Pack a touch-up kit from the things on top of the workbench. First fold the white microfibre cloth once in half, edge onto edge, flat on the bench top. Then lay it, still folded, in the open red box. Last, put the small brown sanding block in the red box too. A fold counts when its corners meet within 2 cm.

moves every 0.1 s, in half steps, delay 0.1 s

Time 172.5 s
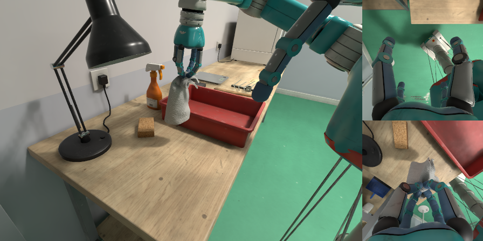C531 R504537385493600504584508447004t500492623i510500623m500510622r490500623e562486431 L538514297501600501476500597126t500573623i573500623m500427623r427500623e579475238

R503496613509498513500
R503496613509496513500
R505498611509496513500
R505498611509498515500
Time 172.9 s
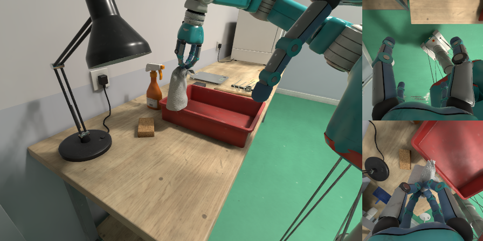C531 R503537410483598510584520450004t500492623i510500623m500510622r490500623e575488442 L538514297501600501476500597126t500573623i573500623m500427623r427500623e579475238

R503502609509498515500
R504520603509498513500i459500455
R503542591506498509500
R506568554503498506500
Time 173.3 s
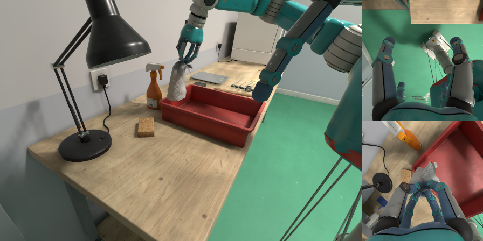C531 R503539433473595515582531452004t500492623i510500622m500510622r490500623e586491449 L539514297501600501476500597126t500573623i573500623m500427623r427500623e579474238

R511586516
R520584490500500498500
R531570482497502494500
R539560478495500493500
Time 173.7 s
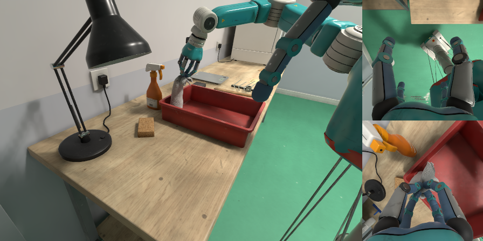C531 R505556439472595516582532453004t500492623i510500622m500510622r490500623e589493451 L538514297501600501476500597126t500573623i573500623m500427623r427500623e579475238

R544554475495500493500
R546552473497500493500
R547550471494500491500
R549548470494500489500
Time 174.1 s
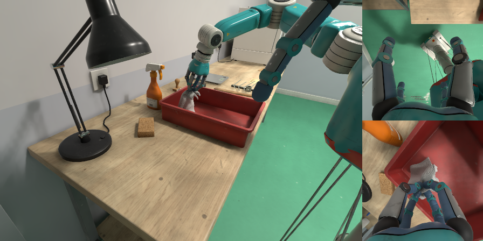C531 R514569434477596513584526452004t500492623i510500623m500510622r490500623e591494451 L539514297501600501476500597126t500573623i573500623m500427623r427500623e579474238

R551546470494500489500
R553544469494500489500
R553542469492500489500
R553540469492498489500
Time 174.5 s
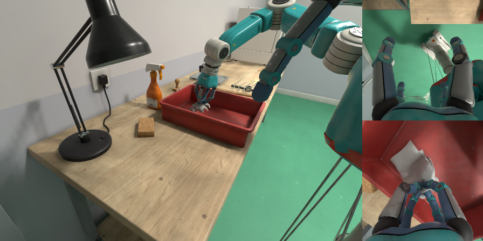C531 R525580428485599509585517451004t500492623i510500623m500510622r490500623e592494452 L538514297501600501476500597126t500573623i573500623m500427623r427500623e579475238

R553536469494498489500
R555532469493500487500
R553528469491500487500
R546528473492500489500
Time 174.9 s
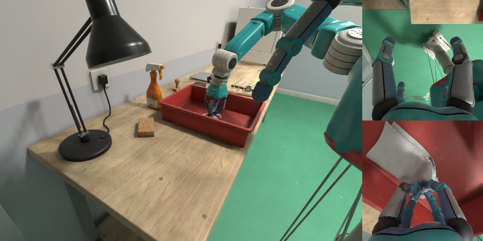C531 R537588421494600504587507451004t500492623i510500623m500510622r490500623e592495452 L538514297501600501476500597126t500573623i573500623m500427623r427500623e579475238

R537530479494500491500t500534469
R522532488
R507530497
R502518500
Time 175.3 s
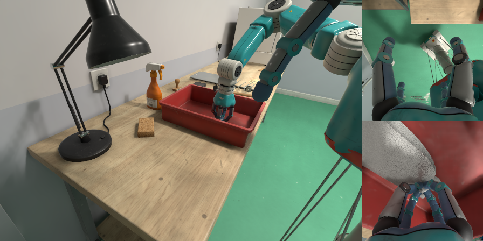C531 R545595416500600500587500450004t500492623i510500623m500510622r490500623e590497452 L539514297501600501476500597126t500573623i573500623m500427623r427500623e579475238

hold
hold
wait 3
R498496500
hold
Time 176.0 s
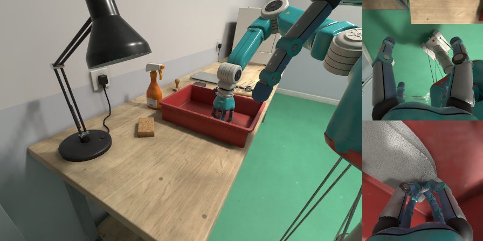C531 R545598416500600500587500450004t500492623i510500623m500510622r490500623e589498452 L538514297501600501476500597126t500573623i573500623m500427623r427500623e579475238

hold
hold
R502498500t500531473i461500460m500461461r539500460
R506498499t500519486i474500480m500474480r527500480
Rt500498498i499500497m500499497r502500497
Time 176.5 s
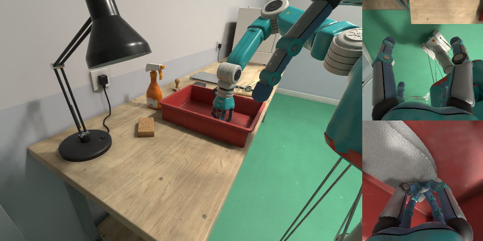C531 R545598416500600500587500450004t500492623i510500623m500510622r489500623e589498452 L538514297501600501476500597126t500573623i573500623m500427623r427500623e579475238

R506498497t500495500i504500500m500504500r497500500
R506498497t500487500i511500500m500512500r489500500
R506498497t500491501i507500501m500507501r494500500
R506498499t500488500i513500500m500512500r488500499
